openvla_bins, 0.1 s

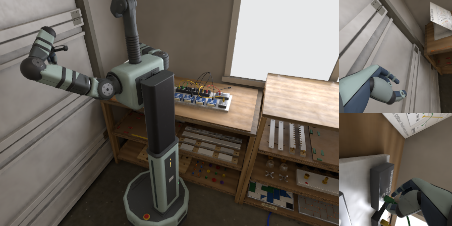R -19 -248 1909, 74 64 22, 25 -56 79, 10, tips 12 24 104, 13 55 106, 5 37 62, -8 33 55. L -628 -254 1231, 3 81 59, 49 50 -72, 11, tips 13 -23 105, 13 -56 105, 5 -36 62, -8 -34 55. Base. Camera 996, -3 -81 -58

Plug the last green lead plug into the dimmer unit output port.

128 128 128 128 128 128 31 128 128 128 128 128 128 128 128 128 128 128 128 128 128 128 128 128 128 34 128 128 128 128 128 128 128 128 128 128 128 128 128 128 128
